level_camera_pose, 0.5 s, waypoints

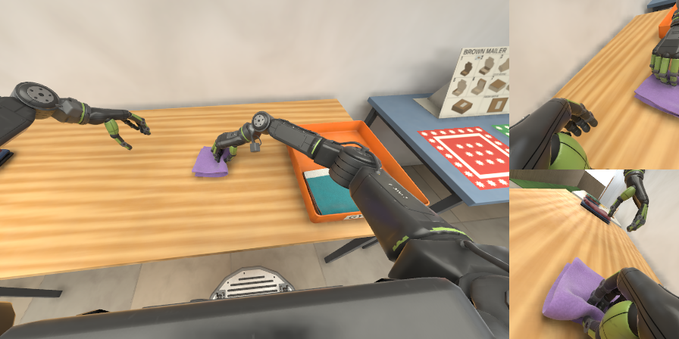R -123 503 441, -28 96 -6, -96 -27 6, 10, tips 17 38 123, 21 63 125, 4 63 125, -13 60 122, -28 60 109. L -400 393 441, 23 97 -6, -44 5 -90, 62, tips 15 -9 125, 21 -85 126, 4 -85 125, -13 -86 122, -27 -84 110. Base. Head -5 52. Camera 526, 0 79 62, 100 0 0
R469626360472596494404473506010t500500500i500500500m500500500r500500500l500500500 L400598360523597494456505410062t500500500i500500500m500500500r500500500l500500500 B500500500 E500500

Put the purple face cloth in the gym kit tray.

R467618360480598493402481506000t500514495i500489497m500495499r500498500l500499500 Ll499496498
